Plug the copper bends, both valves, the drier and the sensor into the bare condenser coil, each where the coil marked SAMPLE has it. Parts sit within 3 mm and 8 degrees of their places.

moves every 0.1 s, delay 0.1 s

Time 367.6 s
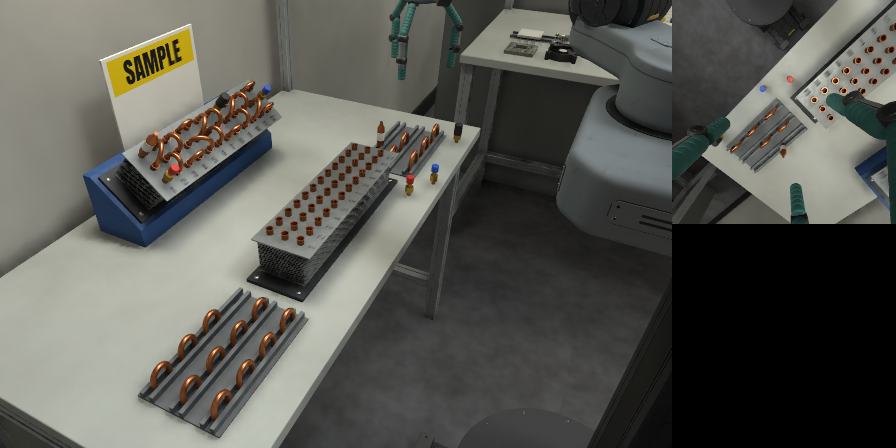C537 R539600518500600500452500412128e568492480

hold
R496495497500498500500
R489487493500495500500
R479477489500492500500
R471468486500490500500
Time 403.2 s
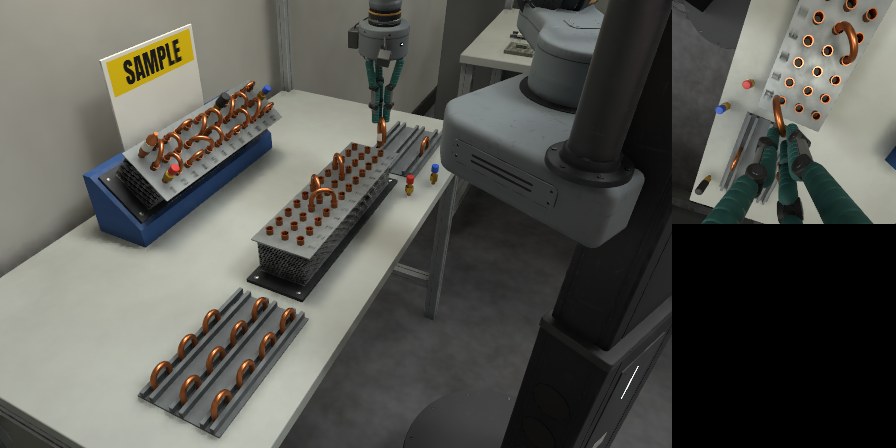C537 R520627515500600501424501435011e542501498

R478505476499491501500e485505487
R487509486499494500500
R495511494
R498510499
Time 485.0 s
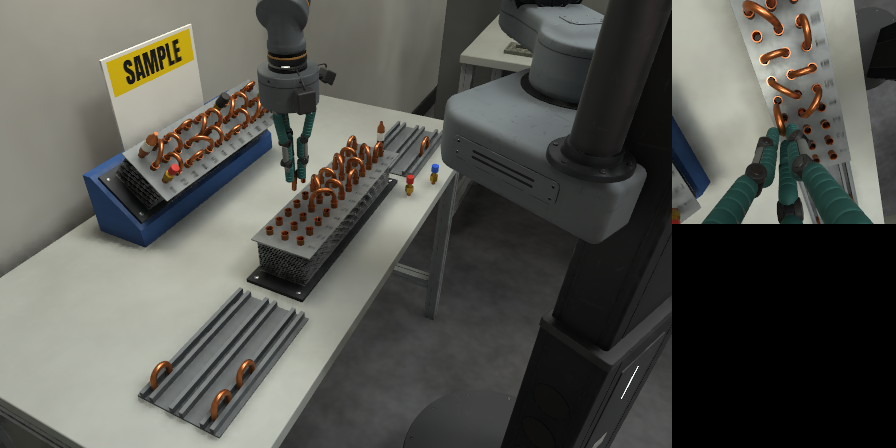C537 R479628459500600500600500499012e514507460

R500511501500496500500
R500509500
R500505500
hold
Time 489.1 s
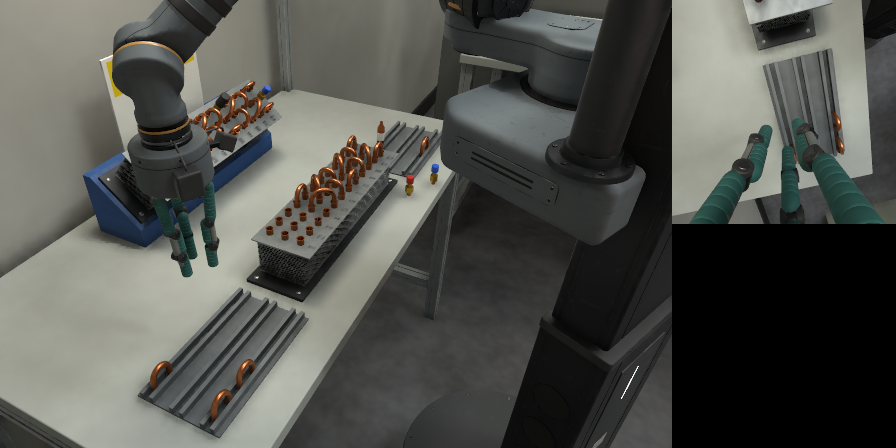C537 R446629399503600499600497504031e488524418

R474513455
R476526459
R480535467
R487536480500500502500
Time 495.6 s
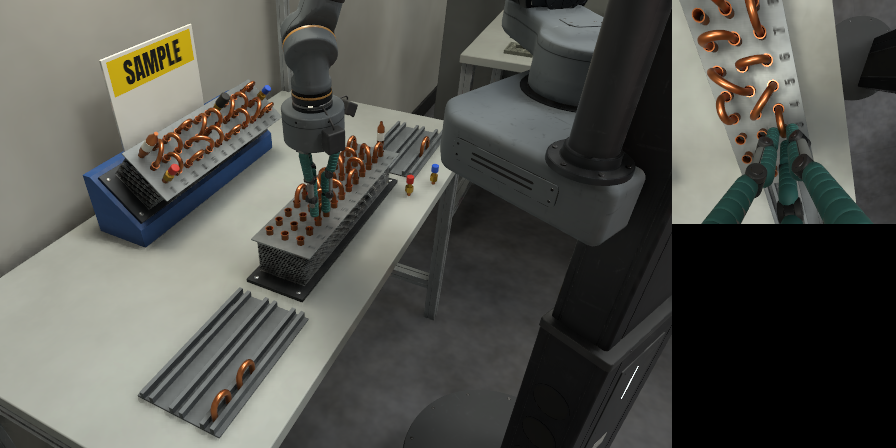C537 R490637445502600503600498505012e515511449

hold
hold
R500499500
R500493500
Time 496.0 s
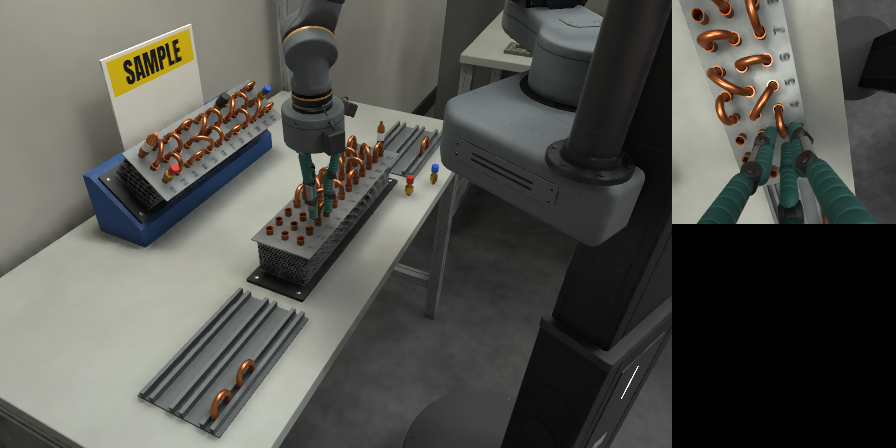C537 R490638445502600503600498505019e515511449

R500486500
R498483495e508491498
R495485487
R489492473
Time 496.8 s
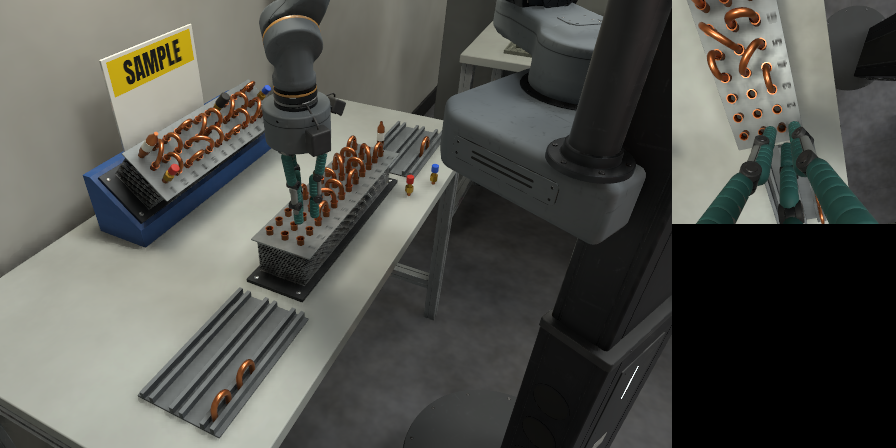C537 R483630429502600503600498505022e514509439

R480500452499500501500
R479500452
R477499452499500501500
R477498451498499501500
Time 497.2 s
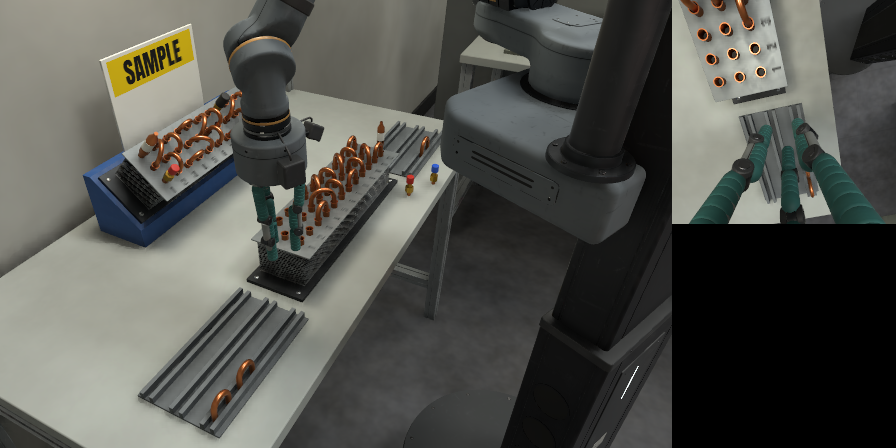C537 R475631408502600503600498505031e508513426

R478497451
R479498451
R478501450499500502500e488519470
R479507451
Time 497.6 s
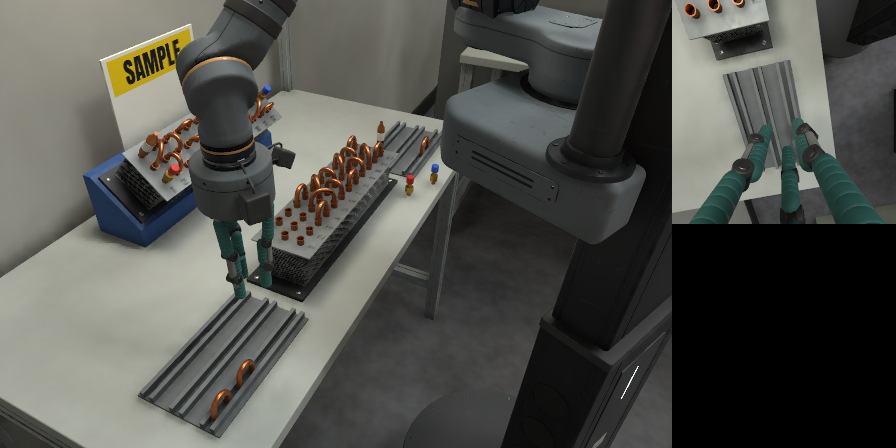C537 R466630386502600501600498506031e501518412

R481513455
R482523459
R485532464
R490533476
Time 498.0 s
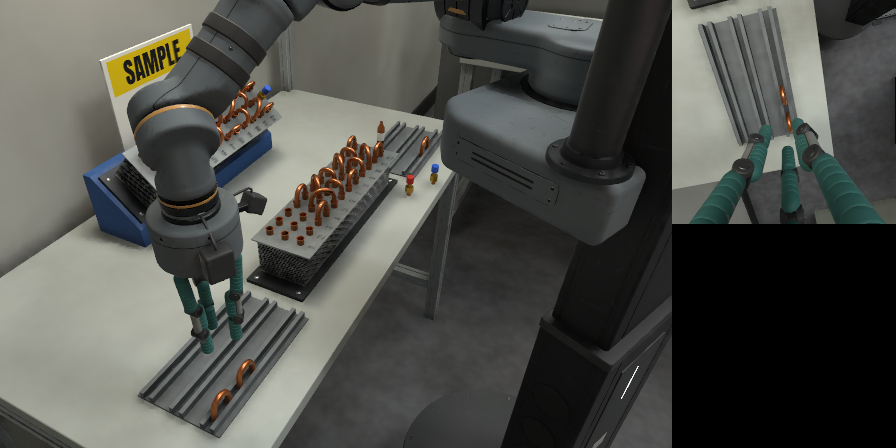C537 R458635366501600501600499506031e495530397

R493530487
R496522496
R498515500
R499507501
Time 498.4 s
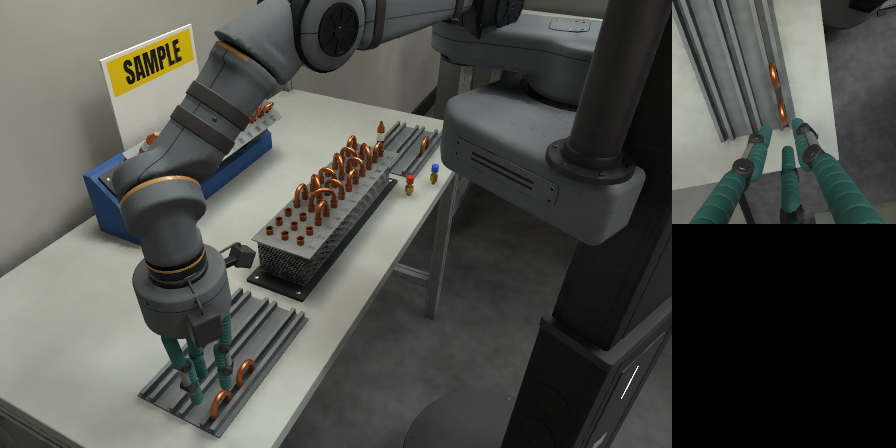C537 R455648358501600501600499506031e491541390

R500502501
hold
hold
R500507498
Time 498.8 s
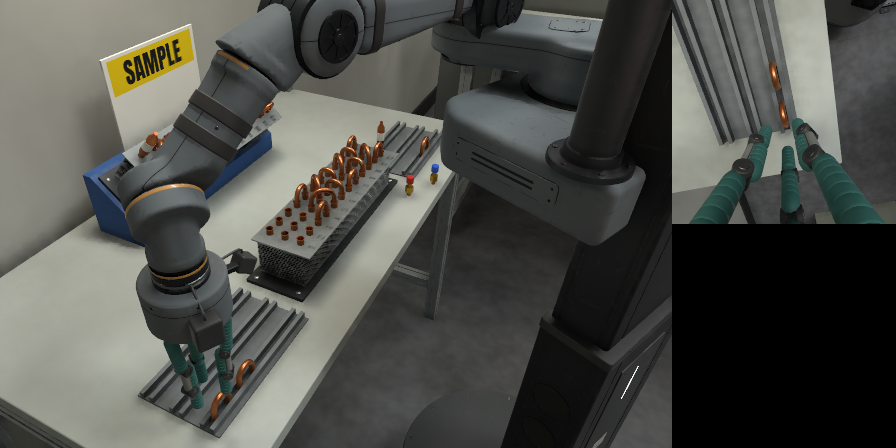C537 R455650358500600500600500506031e491542390

R500513497499501500500
R500517497
R500518499500501500500
R500514500
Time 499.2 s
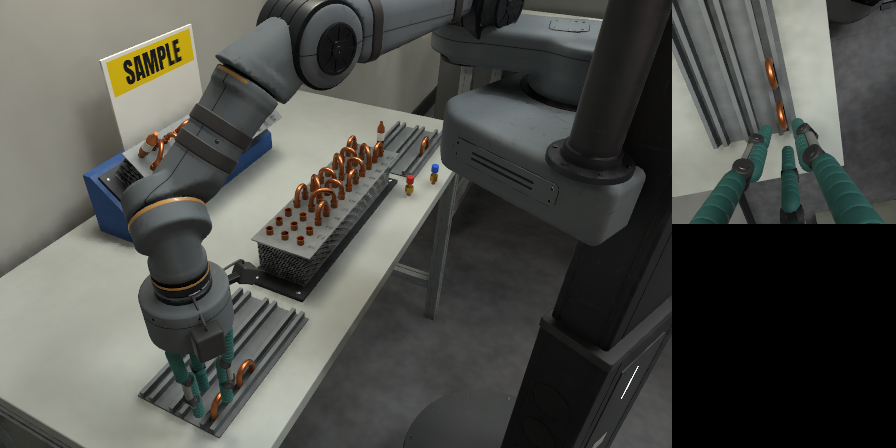C537 R455655357500600500600500505031e491546389

R500509499500500501469
R500504500
R500502500
hold
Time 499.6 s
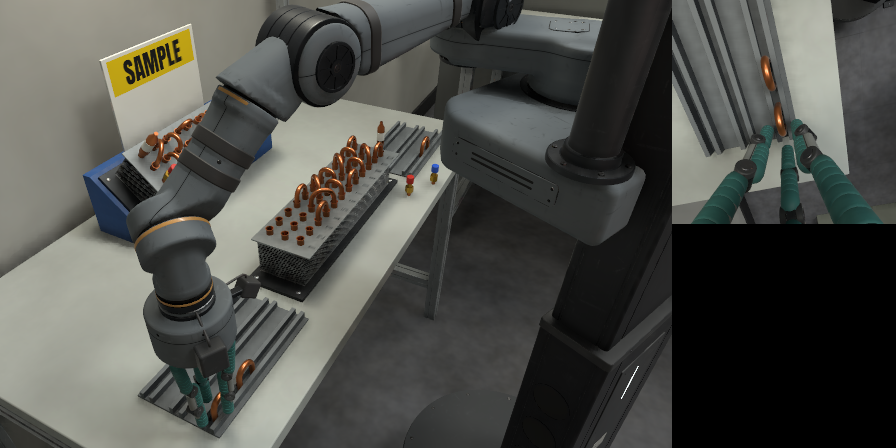C537 R455659357500600500600500505024e491549389

R500501500
hold
hold
R500492500
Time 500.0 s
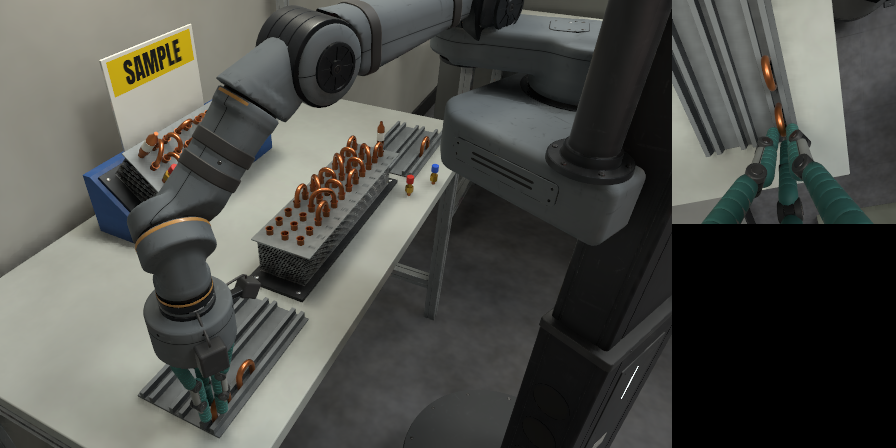C537 R455659357500600500600500505012e491550389

R501481501500501499500
R502465506500504499500
R504454512500508500500
R506451520500513500500
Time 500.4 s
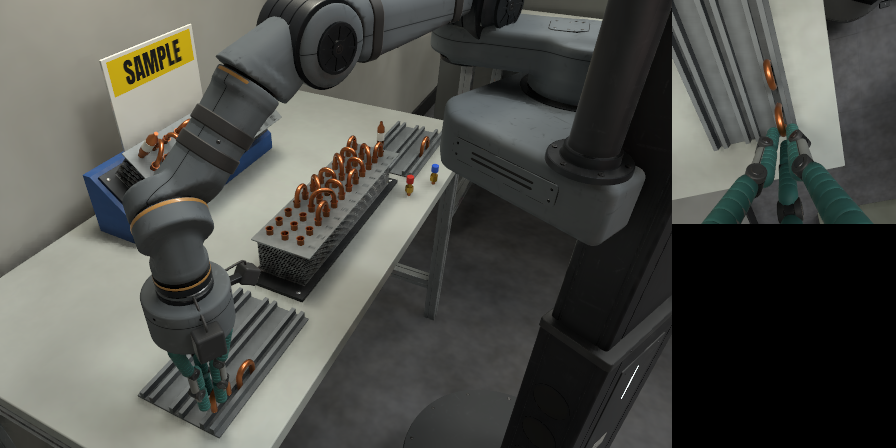C537 R456654358500600500600500503012e492543390

R508456528500516499500
R509463536501517498500e513468531
R510470542501518498500
R512484544500519499500
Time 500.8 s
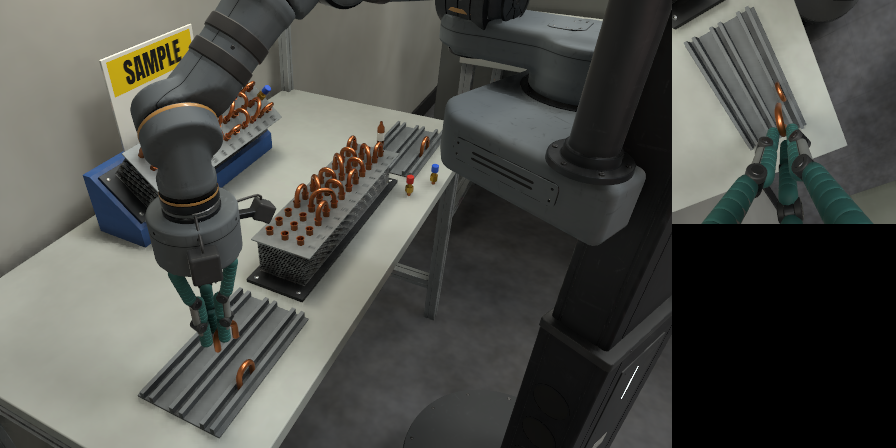C537 R458632370499600499598501480012e497526402

R512495544500520499500
R511500544500520499500
R508501544501519499500
R508501545501519499500
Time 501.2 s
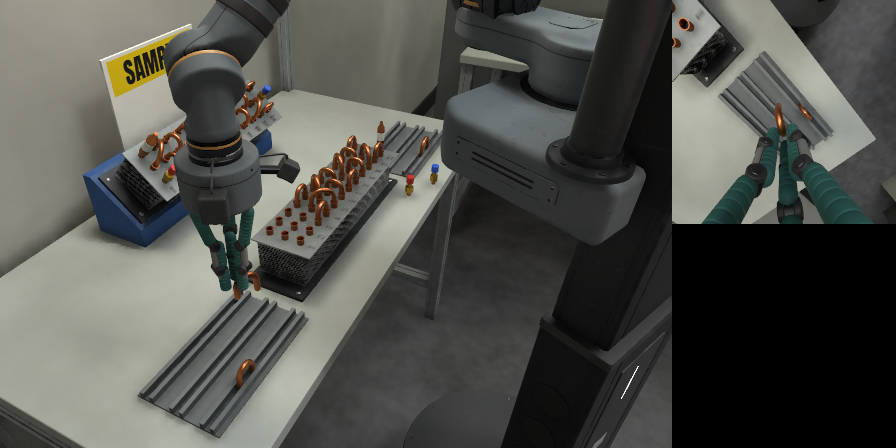C537 R463628389499600499588500453012e502519416

R509500543500519499500
R509500542500519500500
R510500544501520499500
R511500545500520499500
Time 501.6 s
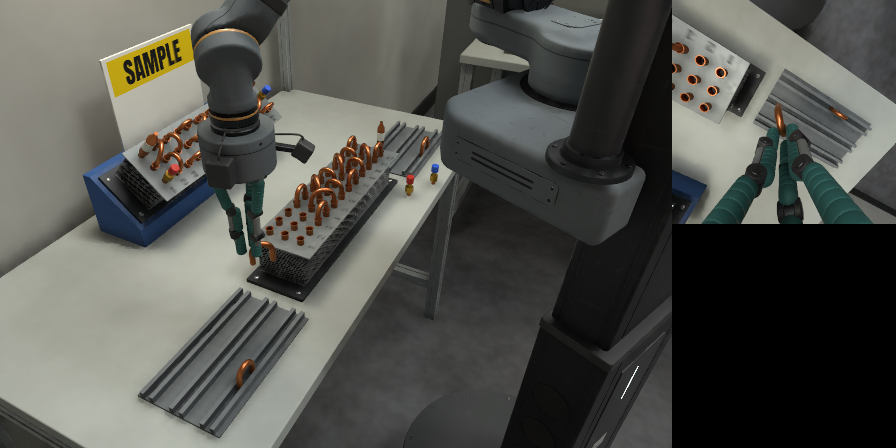C537 R465628406500600499573500432012e506515429

R511500545500519500500
R510501546501519500500
R509500545501519500500
R510501544500519499500
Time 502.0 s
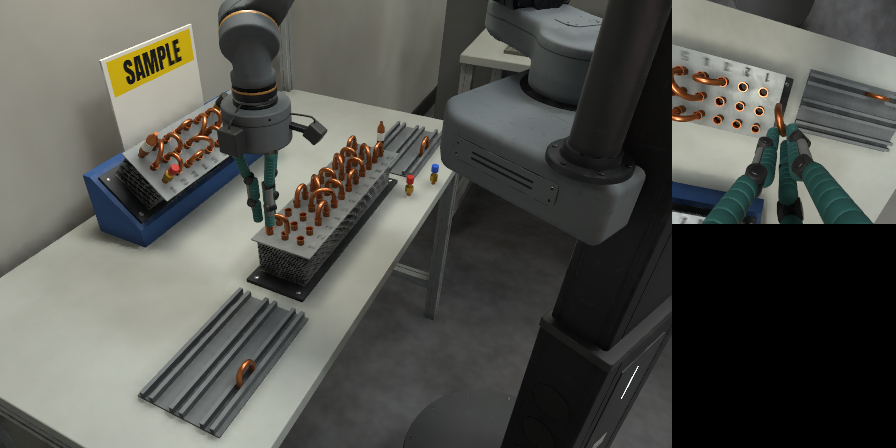C537 R470628428500600500547500412012e509513441

R511500542500519499500
R510500538501519500500
R508500531501518500500
R505505520500513500500
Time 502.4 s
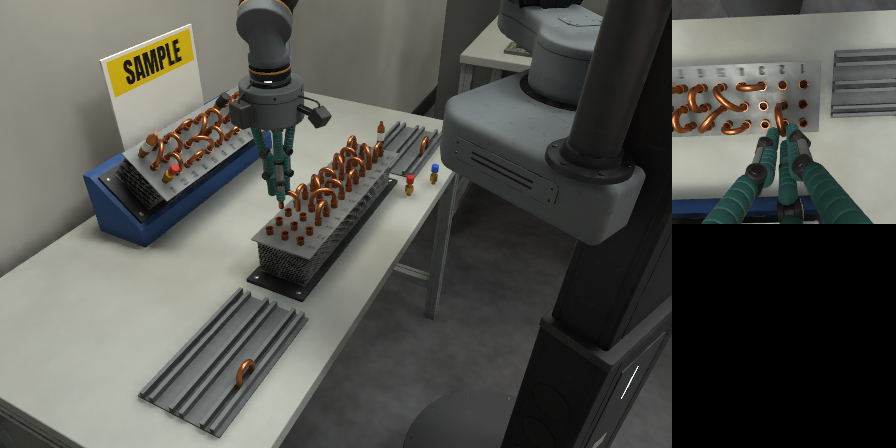C537 R473628447500600500519500402012e513511452

R502509511500508500500
R501511505501504500500
R501511501
hold
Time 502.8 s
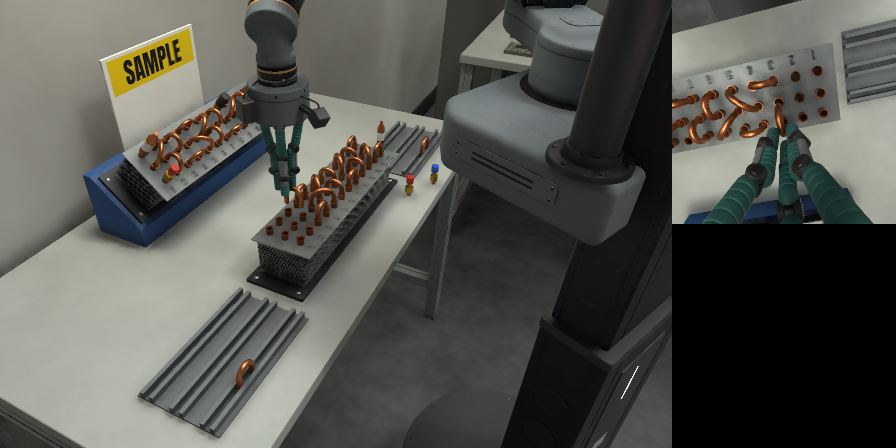C537 R475632453500600500505500400012e513513456

R500501499
hold
Re505503502
hold
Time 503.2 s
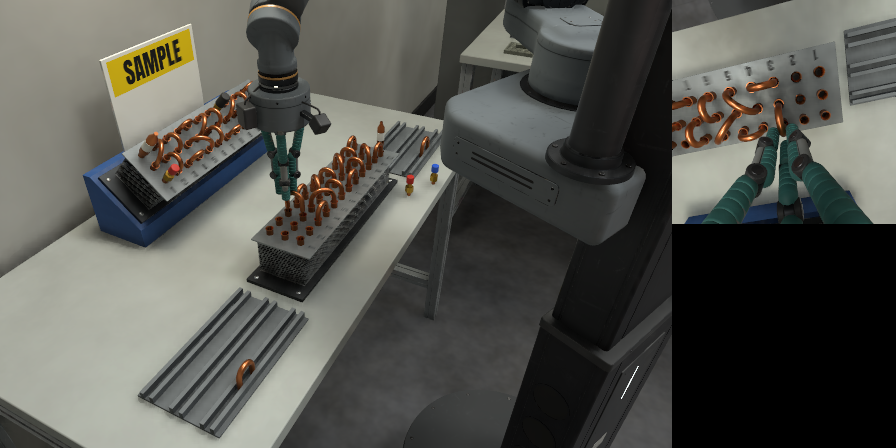C537 R475633452500600500505500400012e513514456

R500500500499500500500
hold
hold
R500501500
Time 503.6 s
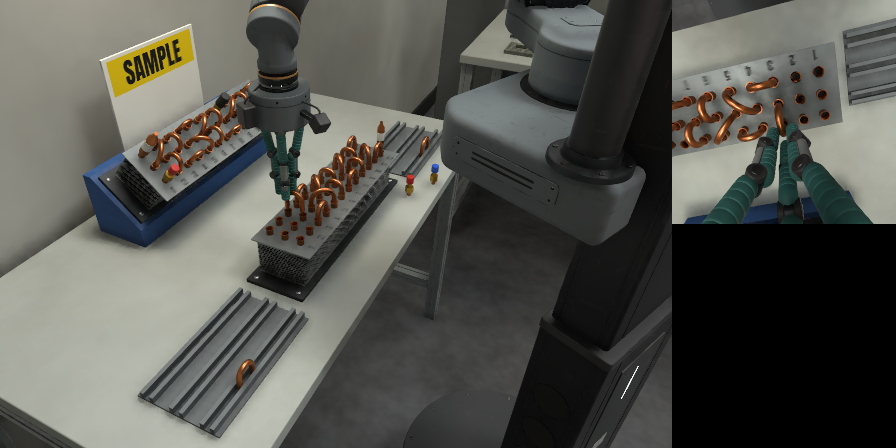C537 R475633452500600500505500400012e513514456

R501502500
R501504500499501499500
R501505501
R500505501
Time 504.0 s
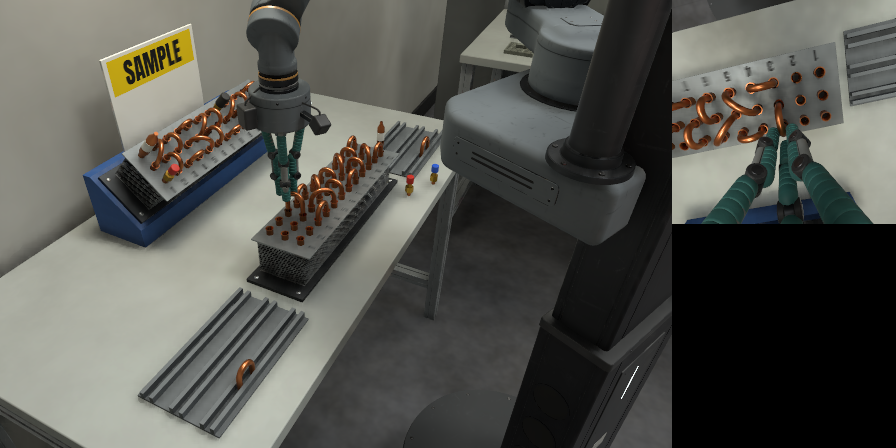C537 R475634453501600499505499400012e513515456

R500505501
R500506500
R500506500
R500505500
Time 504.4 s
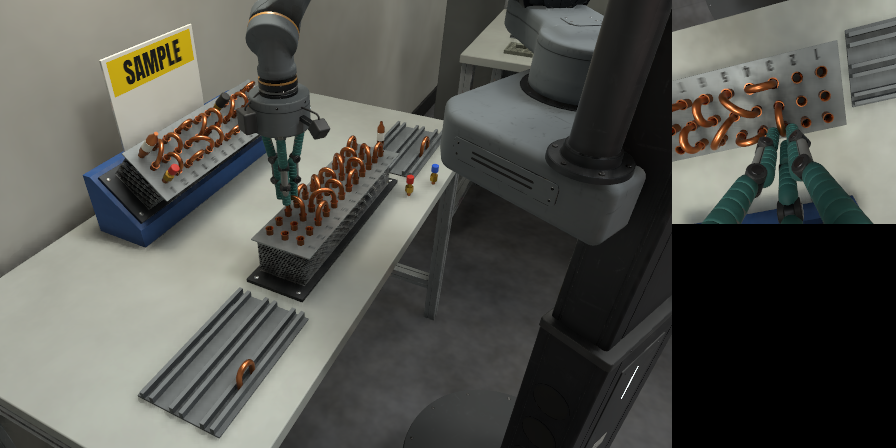C537 R475636453501600499504499400012e512517457

R500503500
hold
hold
R500500500500500500514
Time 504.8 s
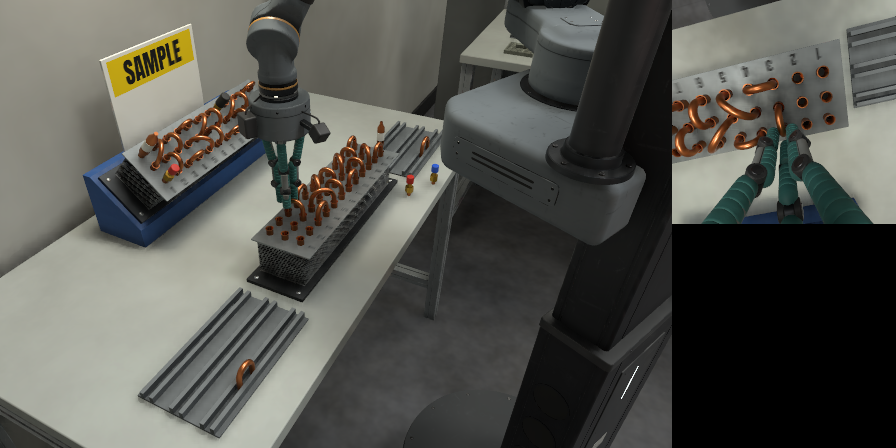C537 R475638453501600499504499400012e511518457

R500500500500500500507
hold
hold
R501498500
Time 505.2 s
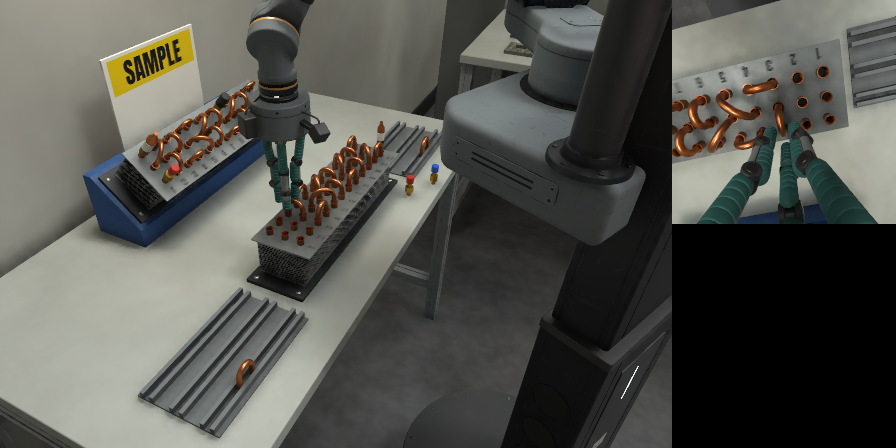C537 R475638453501600499504499400019e511518457

R500489500
R500476500500501500500
R499462501500505500500
R499457501500510500500
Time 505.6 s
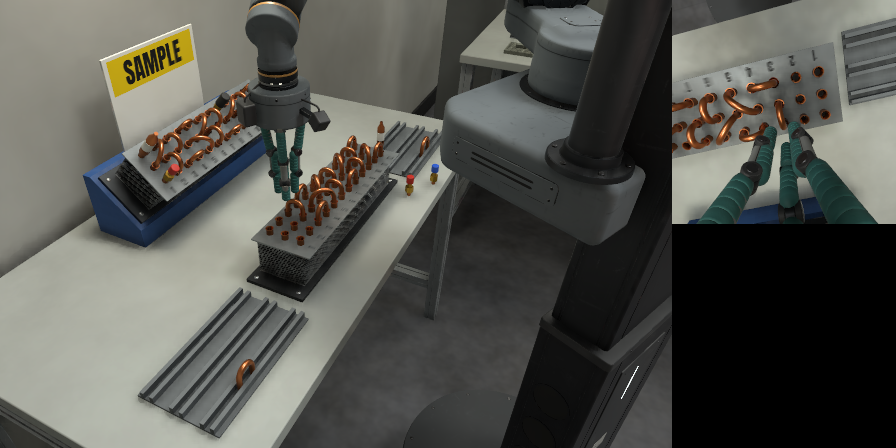C537 R475631453501600499503499400019e513514457

R500466500500515499500
R501480498500518499512
R500492493500519499500
R498498485500520499500
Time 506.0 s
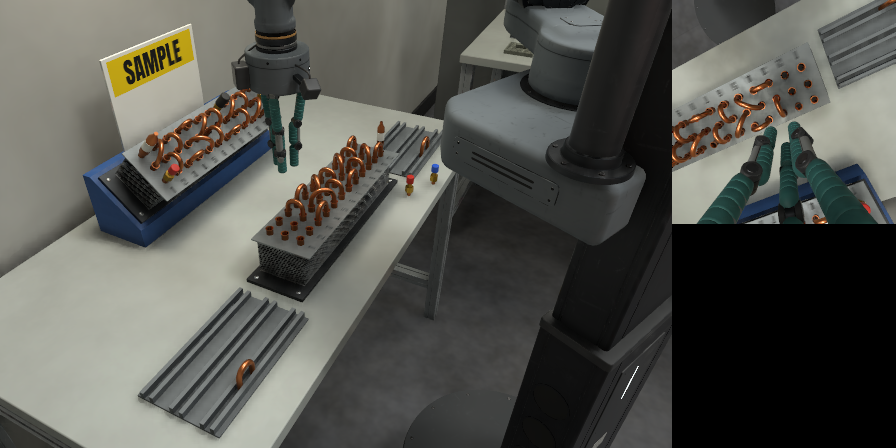C537 R475618452500600498480499402019e518505457

R496499473501520500500
R494499464501519500500e498505478
R493500457500519500500
R494501455500520500500
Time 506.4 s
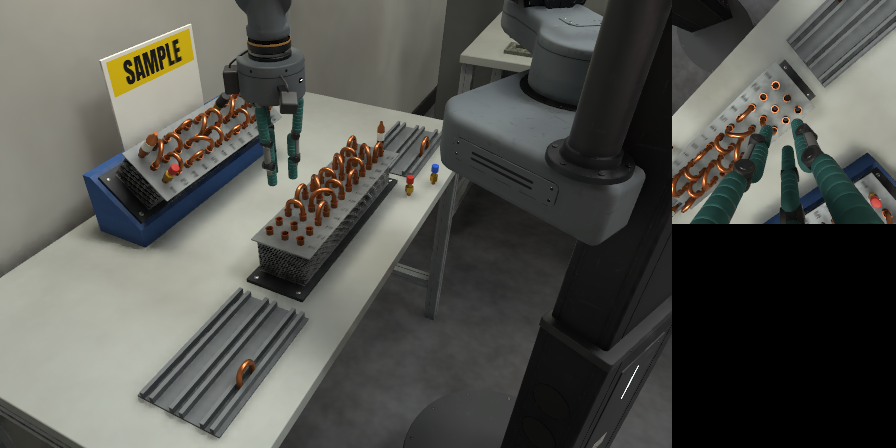C537 R474617442500600499455500411029e518505451

R493501455500519500500
R492502455500519500500
R491501456500520500500
R491501457500520500500
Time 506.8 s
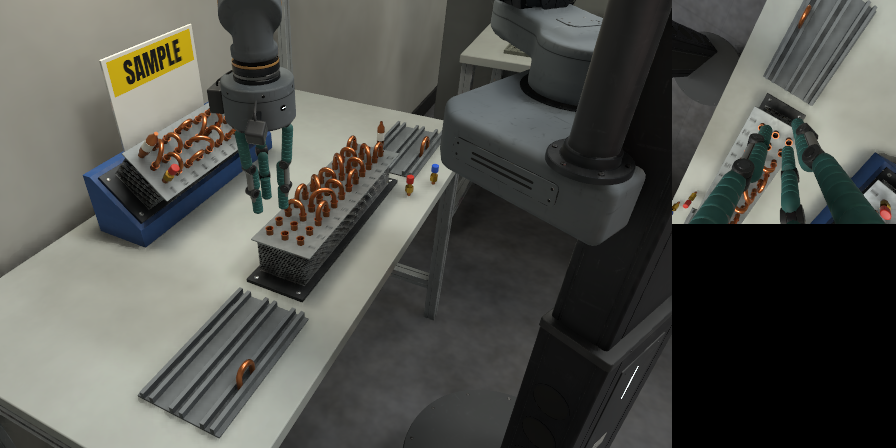C537 R472618422501600500431500428031e515508439

R491501456500520501500
R493502455500519501500
R495507455500519500500
R495516457500519500500
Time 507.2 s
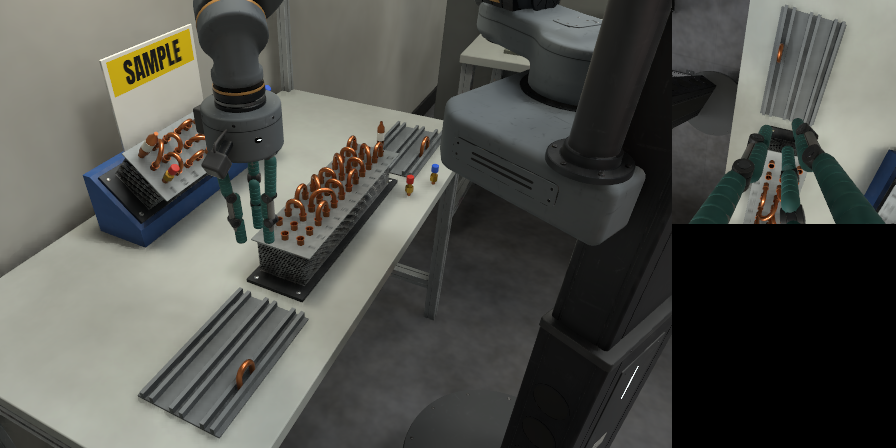C537 R469619400500600500411500454031e511512427

R495529463500518501500
R496540467499517501500
R496545471499517501500
R495545475499516501500e492539481
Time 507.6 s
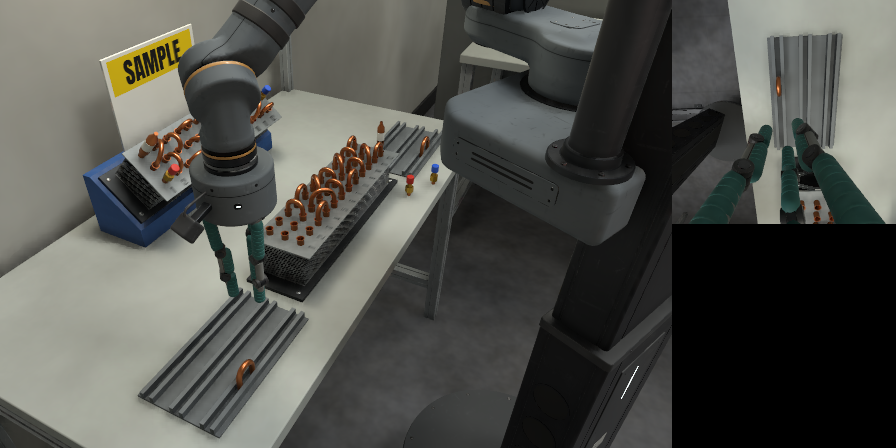C537 R467632384501600501402501480031e506523415

R497540483499511501500e495535487
R499532492499506501500
R499521498499503501500
R499512500
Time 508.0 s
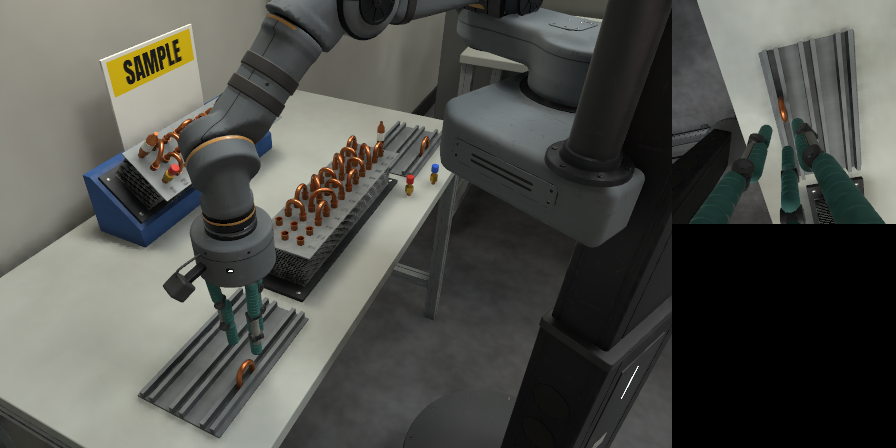C537 R467647378501600501400501494031e502538408

R500505500500500501500
hold
hold
hold
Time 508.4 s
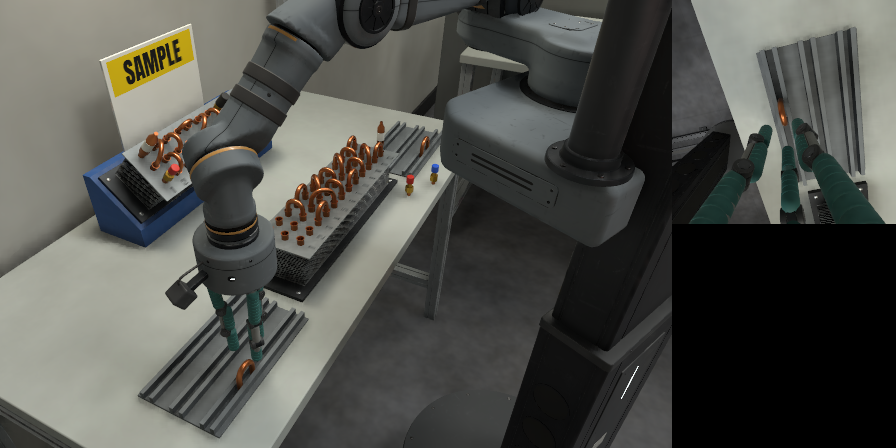C537 R467650378500600500400500495031e502540408

R499506501
R498511501
R498515500
R499515500
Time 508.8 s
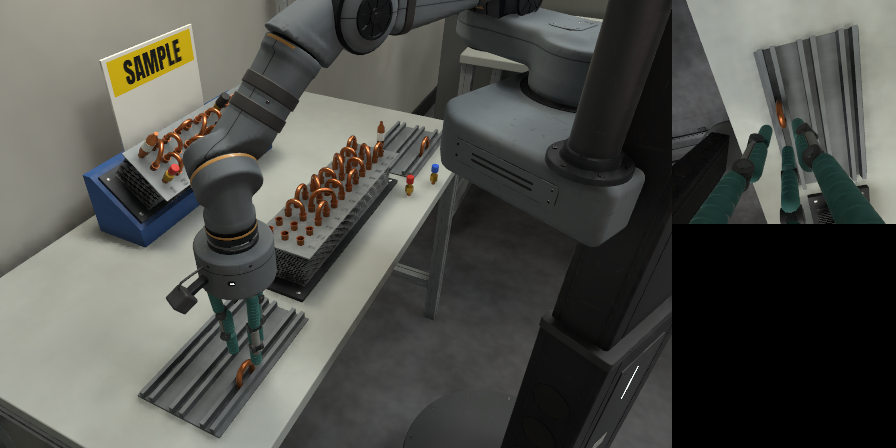C537 R466653378500600500400500495031e502542407

R500512501
R500508500499500500469
R500505500
R500503500
